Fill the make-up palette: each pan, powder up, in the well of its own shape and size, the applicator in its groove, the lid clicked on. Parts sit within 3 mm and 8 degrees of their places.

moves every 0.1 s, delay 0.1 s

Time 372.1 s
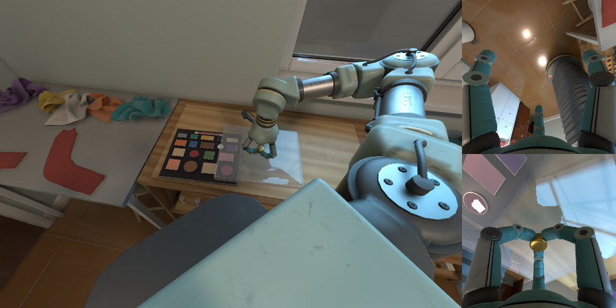C555 R518631343501600499599500517013t500485631i512505631m486507632e586557341 L336565240500600500520500598142t500582647i571459647m429459647e365529180 E466554

R429501511500499501500
R429502511m505495496
R429503511
R431506510501499500500
R435508510
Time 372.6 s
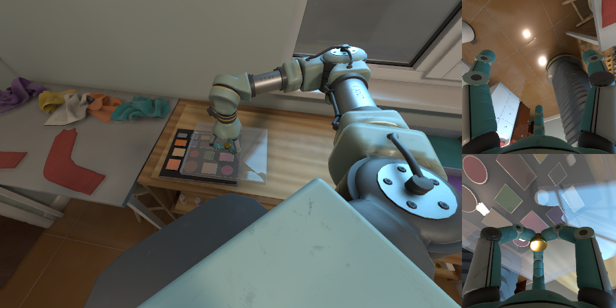C555 R489633348500600499598500518013t500485631i512505631m486507631e558560351 L336565240500600500520500598142t500582647i571459647m429459647e365529180 E466554

R444510508
R456511506
R471511504
R485509502
R494505501
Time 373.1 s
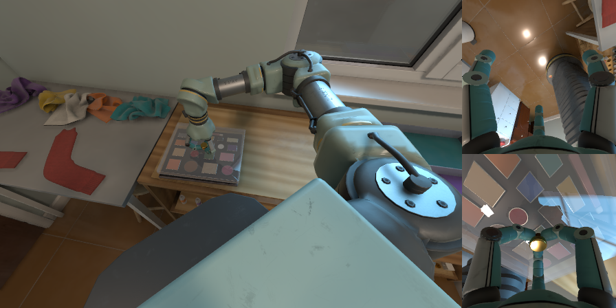C555 R472638350501600500598499518013t500485631i512505631m486506631e541564352 L336565240501600500520500598142t500582647i571459647m429459647e365529179 E466554

hold
hold
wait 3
R502499500
R503499500
hold
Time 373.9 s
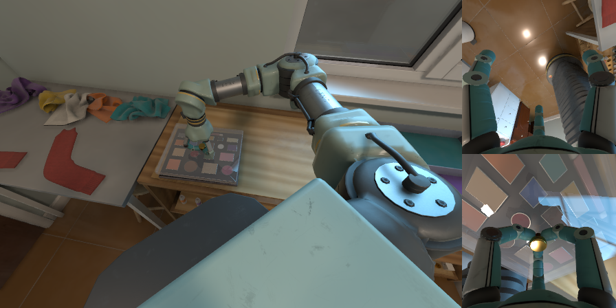C555 R471639351501600500598499518013t500485631i512505631m486506631e540565352 L336565240501600500520500598142t500582647i571459647m429459647e365529180 E466554

Rt500505497i494496495m506497496
hold
hold
R503499498501499501500
R504501496501498501500
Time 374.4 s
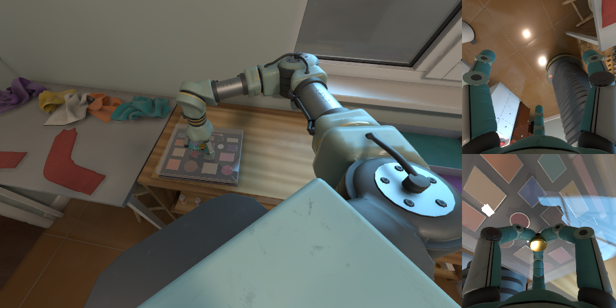C555 R471639351500600500598500519013t500485631i512505631m486507631e541565352 L336565240500600500520500598142t500582647i571459647m429459647e365529180 E466554

R504503496
R503504497
R501503499
R500502501
R499500502
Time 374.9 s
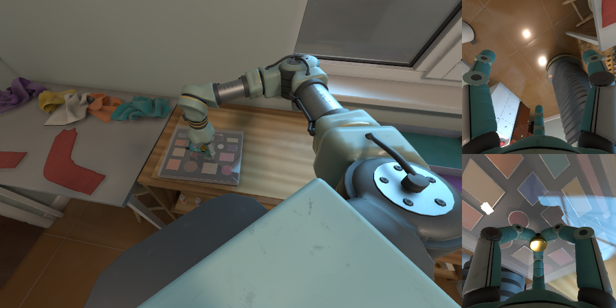C555 R472641350500600501598500520013t500485631i512505631m486507631e541566352 L336565240500600500520500598142t500582647i571459647m429459647e365529180 E466554

R499499503
R499499502
R500500502
R500501500499500499500
R501501500
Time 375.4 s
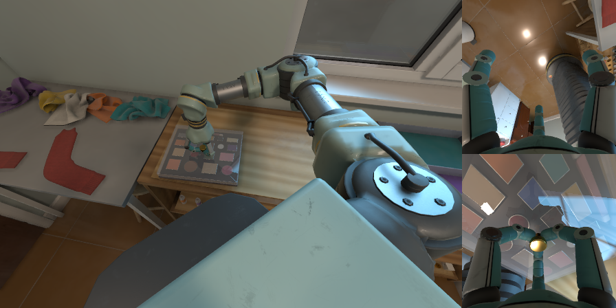C555 R471641351500600501598500520013t500485631i512505631m486507631e540566352 L336565240500600500520500598142t500582647i571459647m429459647e365529180 E466554

R501501499
R502500499
R502500499
Ri495495496m505497497
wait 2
R502502500
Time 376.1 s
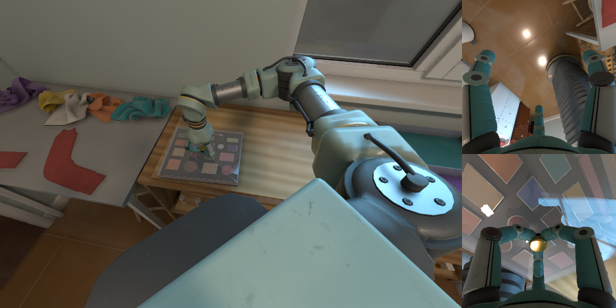C555 R471642351501600500598499520013t500485631i512505631m486507631e540567352 L336565240500600500520500598142t500582647i571459647m429459647e365529180 E466554

R502506500
R502509500
R502512500
R502514500
R502515500499500499500t500504499i493498497m508497497
hold
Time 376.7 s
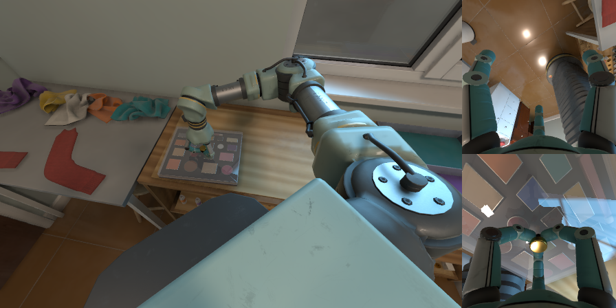C555 R471643352500600500598500520013t500486629i512506629m486507629e539567353 L336565241500600500520500598142t500582647i571459647m429459647e365529181 E466554

hold
R503509500
R503504500
R503501499
R503498499
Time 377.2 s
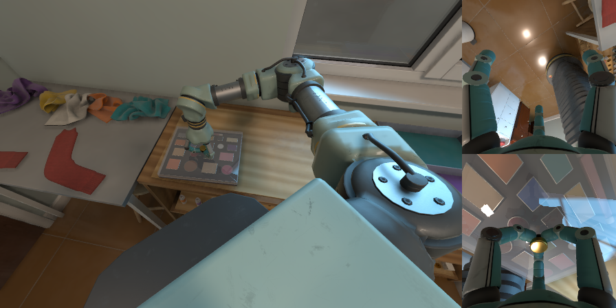C555 R471643352501600499598499520012t500486630i511506630m486507630e539567353 L336566241501600500520500598142t500582647i571459647m429459647e365529181 E466554

R502497499
R502497499
R502497499
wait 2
Rt500502499i496499498m504498498
Rt500500499i499500500m501500500
Rt500498500i501501500m499501500
Rt500497500i502502500m497502500
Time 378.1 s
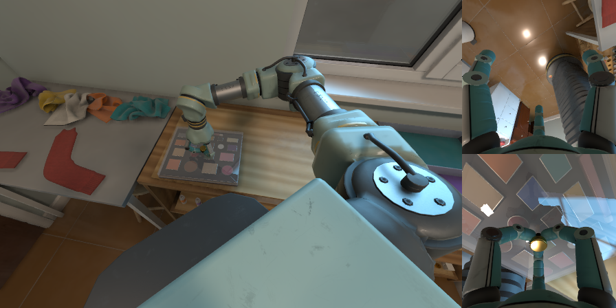C555 R472642350501600499598499520015t500484631i513506632m485507632e540566352 L336565240500600500520500598142t500582647i571459647m429459647e365529179 E466554

Rt500497500i503502500m496502500
Rt500492500i509506500m492505500
Rt500486502i514509500m488508500
R501499500t500487502i513509501m492506501
Rt500494501i506504501m496503501
Ri501501501
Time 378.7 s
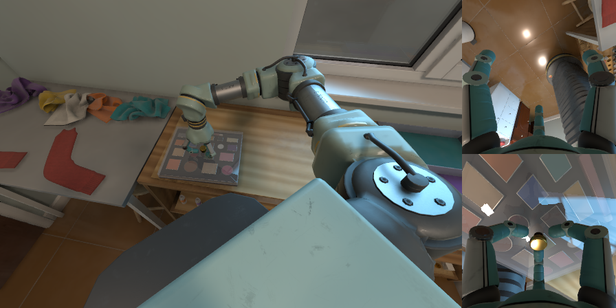C555 R471642351501600499598499520043t500471632i526515632m474515632e540566352 L336565240500600500520500598142t500582647i571459647m429459647e365529180 E466554

hold
Rt500497501i499500500m501499500
Rt500501500i495498498m505497498
Rt500505498i492495497m508496497
Rt500504499i494497498m505497498
Rt500500501i503501502m497502502
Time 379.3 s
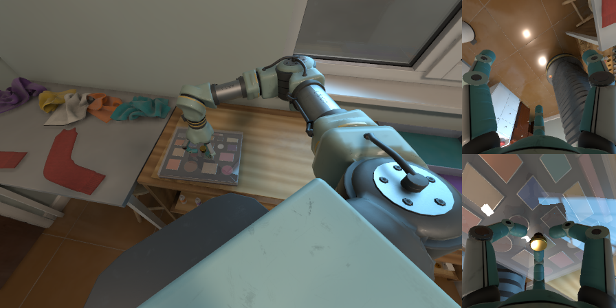C555 R471642351501600499598499520032t500473631i520512630m480511630e540566352 L336565240500600500520500598142t500582647i571459647m429459647e365529180 E466554

Rm495503502
Rm495503502
Rt500497501
Ri502502501
R501498500t500497501
R501491500
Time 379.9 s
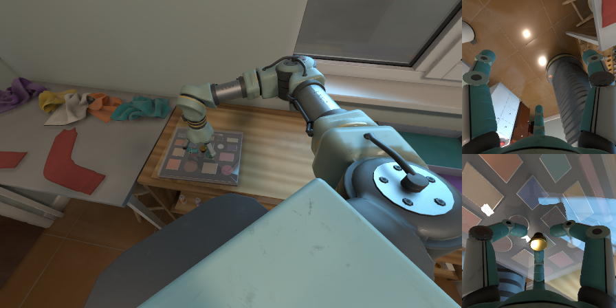C555 R471642351501600499598499520041t500471632i524514632m475514633e540566352 L336565240500600500520500598142t500582647i571459647m429459647e365529180 E466554

R502482499i502501501
R502472497500500501500t500501500i501500500
R503464494i500499500
R504455487501500501500
R505449480
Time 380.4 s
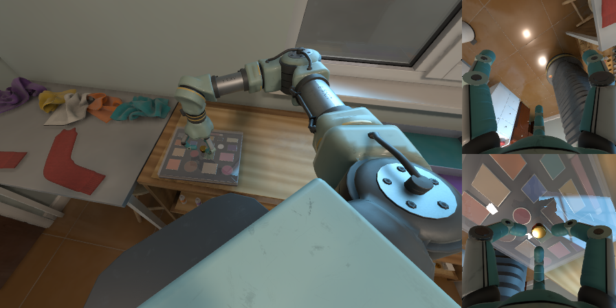C555 R472632349500600500598500520042t500471633i526514633m475514633e541560353 L336565240500600500520500598142t500582647i571459647m429459647e365529180 E466554

R506449475
R507454474
R507463477
R506472482
R504483489
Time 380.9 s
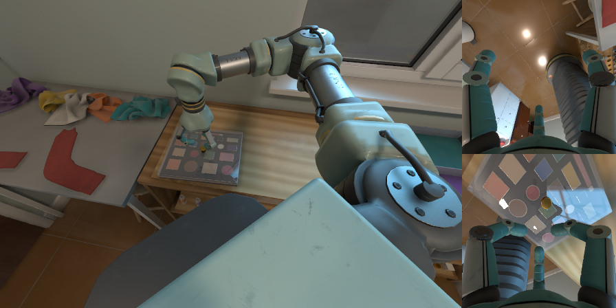C555 R474614340500600501598500520042t500471633i526514633m475514633e543550353 L336565240501600500520500598142t500582647i571459647m429459647e365529180 E466554

hold
hold
R501498499
hold
hold
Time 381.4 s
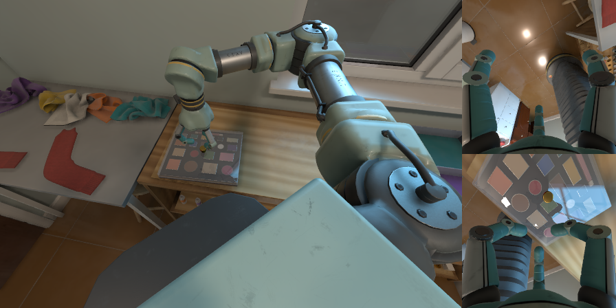C555 R474613339500600500598500520042t500471633i526514633m475514633e543549353 L336565240500600500520500598142t500582647i571459647m429459647e365529180 E466554

hold
hold
hold
hold
hold
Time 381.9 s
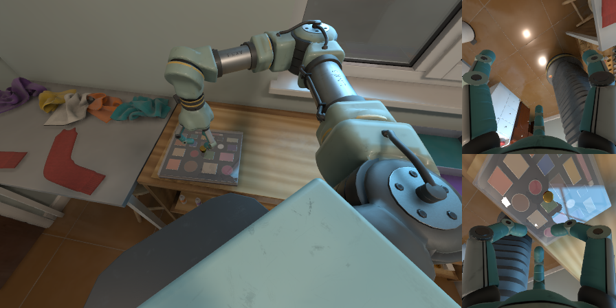C555 R474612339500600500598500520042t500471633i526514633m475514633e543549353 L336565240500600500520500598142t500582647i571459647m429459647e365529180 E466554

done
